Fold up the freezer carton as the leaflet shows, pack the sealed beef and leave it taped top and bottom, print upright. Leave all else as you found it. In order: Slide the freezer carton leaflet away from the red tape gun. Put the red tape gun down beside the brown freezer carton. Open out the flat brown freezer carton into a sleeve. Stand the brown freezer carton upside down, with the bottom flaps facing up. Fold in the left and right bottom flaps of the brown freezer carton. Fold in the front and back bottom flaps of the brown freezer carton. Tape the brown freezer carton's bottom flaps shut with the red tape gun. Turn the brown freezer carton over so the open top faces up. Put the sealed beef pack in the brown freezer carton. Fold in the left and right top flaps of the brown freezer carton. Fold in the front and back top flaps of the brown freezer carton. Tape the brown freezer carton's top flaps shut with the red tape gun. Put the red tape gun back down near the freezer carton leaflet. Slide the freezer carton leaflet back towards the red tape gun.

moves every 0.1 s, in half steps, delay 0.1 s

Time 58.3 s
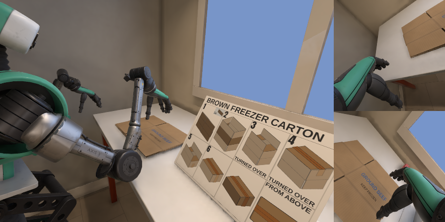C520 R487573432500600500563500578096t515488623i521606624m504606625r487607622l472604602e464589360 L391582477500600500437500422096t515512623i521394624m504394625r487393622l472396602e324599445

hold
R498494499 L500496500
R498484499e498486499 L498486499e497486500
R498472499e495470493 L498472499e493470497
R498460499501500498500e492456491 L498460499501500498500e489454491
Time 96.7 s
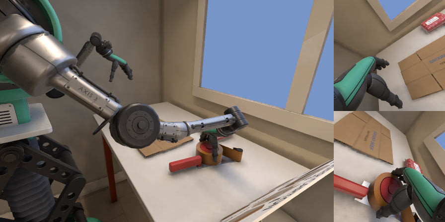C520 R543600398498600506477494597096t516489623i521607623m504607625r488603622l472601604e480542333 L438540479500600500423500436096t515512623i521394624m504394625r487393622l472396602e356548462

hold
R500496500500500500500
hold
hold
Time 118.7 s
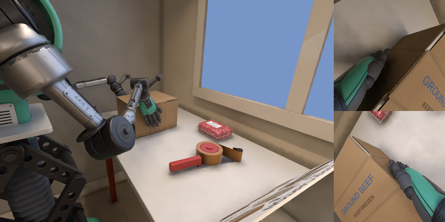C520 R473576461467542584557580483030t556604575i527644597m505653602r483642601l460623585e464555342 L451587493566542437495419441029t556396574i527357597m505347602r482355597l460377585e347550459

hold
R498512490519496475500 L492498499516504472500
R495524481541494450500 L481498499532506444500
R490530472550492438500e462528404 L472498495539508432500
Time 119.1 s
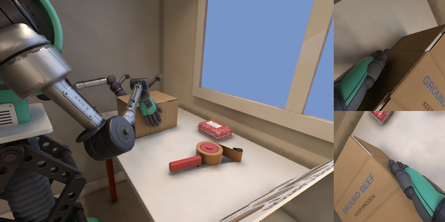C520 R473578460470539587566574490030t556604575i527644597m504653602r483642601l460623585e461557335 L450587493569538439484425436029t555396574i527357597m505347602r482355597l460377585e341552454

R489524474552492437500e449526416 L474494495540506430500
R492524477552492437500 L476496501538506429500
R491526481552492439500e363542464 L478502501538504431500
R483524493543492449500e333538506 L488500493533504442500
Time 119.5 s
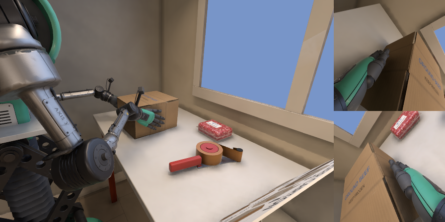C520 R472581455477517596592537515030t556604575i527644597m504653602r483642601l460623585e445563322 L446585493580517442451461422029t556396574i527357597m505347602r482355597l460377585e338559438

R477524503531494463500 L500500480525502456500
R473516517517498481500 L514498471513502475500
R474508526 L519500469
R485500520 L516500478
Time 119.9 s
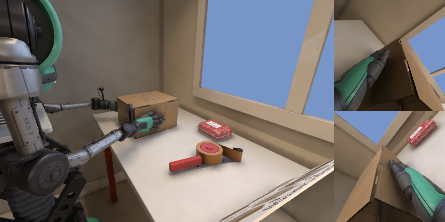C520 R467585457475505597596512524030t556604575i527644597m504653602r483643600l460623585e422566330 L446584489581505442443487419030t555396574i527357597m505346601r482355597l460377585e344563430

Li500501501
Rt499500500r499501498 Li500501502m500502503
Ri499498502 L506502492498504499500r501503504
Rm499498503r499501498 Lm500503504
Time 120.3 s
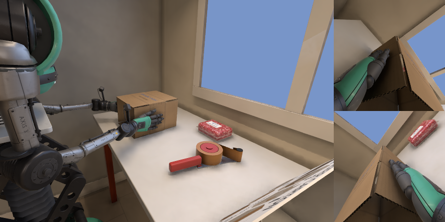C520 R467585458477505597597512522031t556604574i527645595m505655600r483645598l460623585e420566331 L447584488583505444445488418032t555396574i527355595m505344598r482353594l460376584e344563429

Ri499497502r498501497 Lm500504505r500504504
R496492505t499501500i500497503m500497504r498500497 L506496492497504501500r500503504l500502502
R502464501494496510500i500497503e583502463 L506470485489504511500m499504505r500504505
R506434496486496522500m500496504r499498499 L509440480482504523500m500505505r501505506
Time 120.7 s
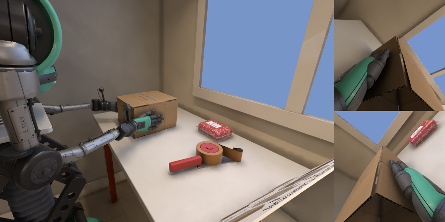C520 R467584458478505597597513521031t555604574i526645595m504655600r482646596l460623585e424566329 L447584487583506444445487417031t555396574i527355596m504344599r482353595l460377585e342563429

R507418488479494535500t501500500r500498500 L513418475476504531500i500502502r501505505
R509416484474492541500r500499500 L518410473471502538500m500505505l500499499
R508418486469490543500i500497503r501499501 L521412472468502541500i500502502m500505506e467456579
R510424487468488545500i500497504m500495505 L524420473465500542500
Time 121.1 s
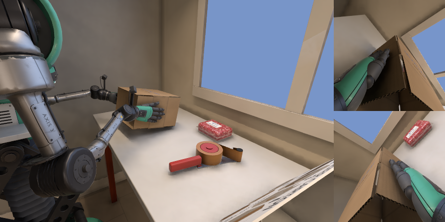C520 R470568455476514596591539517031t556604574i527644595m504655600r481645594l460623585e455560321 L449568484581516443453461421030t555396574i527356597m504346601r482355597l460378586e330555442

R514432488468488545500m500495506 L525432476464500544500
R517442490468488545500r501499502e583450530 L527440477464500544500
R518452493468490545500m500495506r501499503e569452538 L526450479465502542500
R520462493470490546500i500496505m500494507 L528462479465502542500i500502503m501506506r501504504
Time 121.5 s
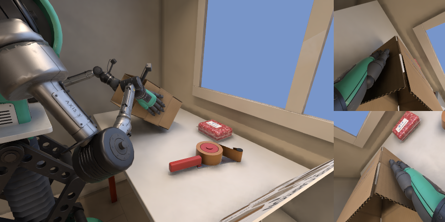C520 R475556452466527590573568507031t556604574i527645595m504655599r482645594l460623585e471551327 L453556480576527441472431433030t555396574i527356596m504346601r482355597l460377585e337549457

R520472493470490546500m500493508r501498503 L527474481463500541500m501506507
R521484496470490546500i500495506r500498503 L529484482463500541500i499502503
R520496498468492545500m500493508r500498503 L529496482463500541500i499501501m500506507r501504505
R522508499468492545500m500493508r500498504 L531508483461500540500i499502502r501505505
